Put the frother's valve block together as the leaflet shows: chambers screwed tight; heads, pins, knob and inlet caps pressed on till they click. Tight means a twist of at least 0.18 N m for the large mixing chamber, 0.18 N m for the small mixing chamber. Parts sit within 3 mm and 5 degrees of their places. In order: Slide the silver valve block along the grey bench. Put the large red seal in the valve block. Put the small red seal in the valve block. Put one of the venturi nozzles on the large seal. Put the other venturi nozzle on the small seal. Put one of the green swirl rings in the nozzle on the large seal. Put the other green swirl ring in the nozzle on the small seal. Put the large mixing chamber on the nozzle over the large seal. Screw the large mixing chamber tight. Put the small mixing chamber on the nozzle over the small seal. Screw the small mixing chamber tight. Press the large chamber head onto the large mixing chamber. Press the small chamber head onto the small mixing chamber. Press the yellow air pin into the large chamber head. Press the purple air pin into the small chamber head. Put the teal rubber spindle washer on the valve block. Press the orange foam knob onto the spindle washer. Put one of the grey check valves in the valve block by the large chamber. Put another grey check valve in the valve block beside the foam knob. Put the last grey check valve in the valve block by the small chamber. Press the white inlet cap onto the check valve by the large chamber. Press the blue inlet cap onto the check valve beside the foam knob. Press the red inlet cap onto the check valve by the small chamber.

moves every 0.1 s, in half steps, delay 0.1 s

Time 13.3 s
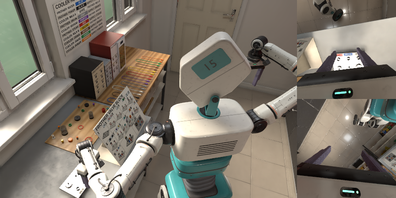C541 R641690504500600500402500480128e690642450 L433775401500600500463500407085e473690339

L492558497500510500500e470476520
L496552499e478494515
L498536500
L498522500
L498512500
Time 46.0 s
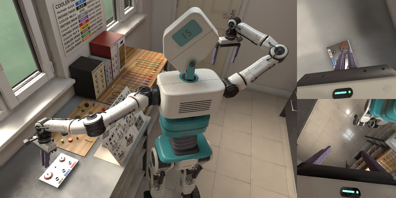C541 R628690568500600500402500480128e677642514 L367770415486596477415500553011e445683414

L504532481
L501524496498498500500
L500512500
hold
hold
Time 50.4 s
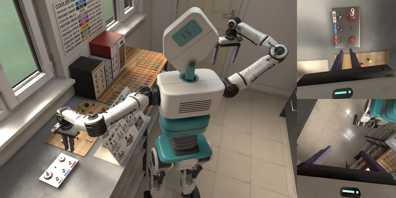C541 R628690568500600500402500480128e677642514 L392774449495599485404500527026e447681413

L555498586512482496500
L558498587512482496500
L557498585510484497500
L555498586510484497495e482514516
L555500586510484497500e480516519
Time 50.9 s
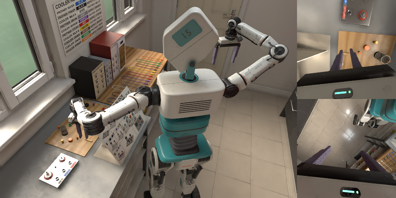C541 R628690568500600500402500480128e677642514 L407774473499600493401500510029e444682416

L555502582508486499500e475510527
L545512565506488499505e477510525
L528530545506490499500
L515536524
L505530507502498500500
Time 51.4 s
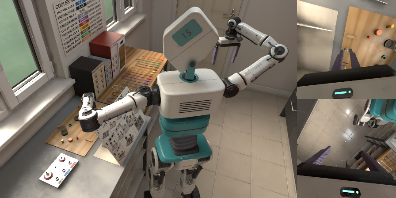C541 R628690568500600500402500480128e677642514 L419778491500600499400500498023e438685423

L500518500
hold
hold
hold
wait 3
L500518500
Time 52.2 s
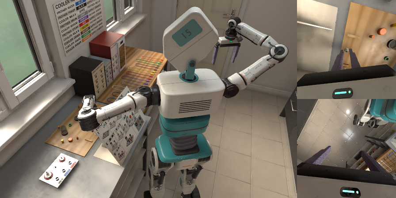C541 R628690568500600500402500480128e677642514 L419781492500600500400500498024e436685424

L500534502
L500530500
L500518500
L500510500
hold
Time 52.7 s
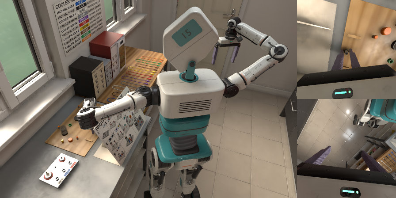C541 R628690568500600500402500480128e677642514 L419787492500600500400500498024e435685427

L500502500
L500500500500500500476
hold
hold
hold
hold
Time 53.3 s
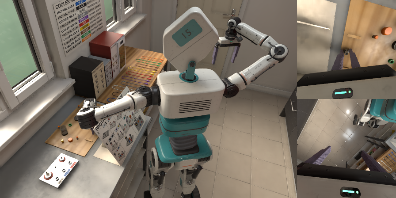C541 R628690568500600500402500480128e677642514 L419788492500600500400500498013e434685427

hold
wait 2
L500484498
L495470493500498500500e514502480
L478464469500492500500e524500469
L459464447500486500500e533498459
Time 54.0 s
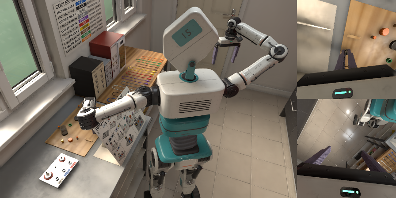C541 R628690568500600500402500480128e677642514 L418784491500600500400500497011e436685425

L447472430500484498500
L442480425500482500500
L440484423500480500500
L440484423498478500500
L440482423498478502500e520502481
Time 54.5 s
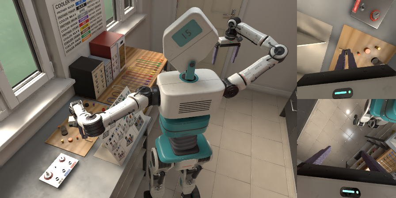C541 R628690568500600500402500480128e677642514 L404777472501600501402501481011e445684414

L440482423500478502500e518504484
L440484423500478500500e511502491
L442484425498478500500e500502500
L442486429498480500500e498502502
L447492432498482502500e493508505
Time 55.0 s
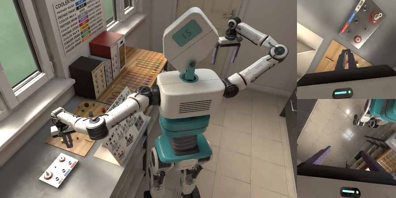C541 R628690568500600500402500480128e677642514 L388772451501600501408501460011e448684411

L461512449498484502500e491510507
L476530469498488502500
L488530487
L498524496
L500514500500500500500
